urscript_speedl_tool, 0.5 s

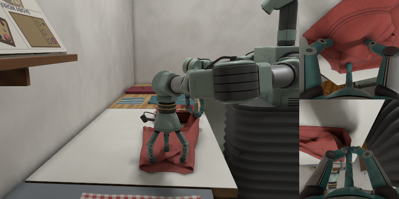R 203 292 1106, 1 87 -50, 81 -30 -50, 0, tips 0 -6 148, 7 5 148, -8 4 148. L 53 350 802, 0 100 0, 2 0 100, 90, tips 0 53 146, 46 -27 146, -46 -26 147. Base. Camera 368, 0 20 98, 100 2 0

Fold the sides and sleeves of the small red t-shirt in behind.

speedl(in_tool([-0.002, -0.017, -0.007, 0.08, 0.00, 0.22]), a=5) # right
rq_move(198) # right
set_thumb([0.000, 0.000, 0.000]) # right
set_index([0.000, 0.000, 0.000]) # right
set_middle([0.000, 0.000, 0.000]) # right
speedl(in_tool([0.000, 0.000, 0.000, 0.00, 0.00, 0.00]), a=5) # left
rq_move(94) # left
set_thumb([0.000, 0.000, 0.000]) # left
set_index([0.000, 0.000, 0.000]) # left
set_middle([0.000, 0.000, 0.000]) # left
set_base([0.000, 0.000, 0.000])
